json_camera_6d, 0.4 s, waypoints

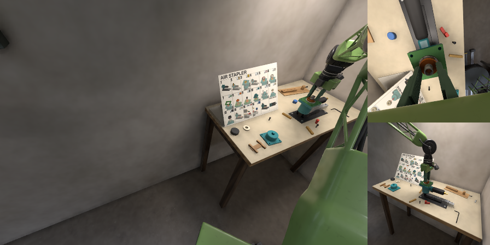R 739 -139 914, 0 71 71, 39 65 -65, 33. Base. Head 23 45. Camera 692, 0 -71 -71
{"arm": {"position": [0.739, -0.139, 0.914], "rotation": [0.922, -0.272, 0.274, 0.386, 0.651, -0.654], "gripper": 0.033}, "base": [0.000, 0.000, 0.000], "head": [0.407, 0.784]}

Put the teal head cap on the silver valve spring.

{"arm": {"position": [0.739, -0.141, 0.912], "rotation": [0.922, -0.272, 0.274, 0.386, 0.651, -0.654], "gripper": 0.026}, "base": [0.000, 0.000, 0.000], "head": [0.407, 0.784]}
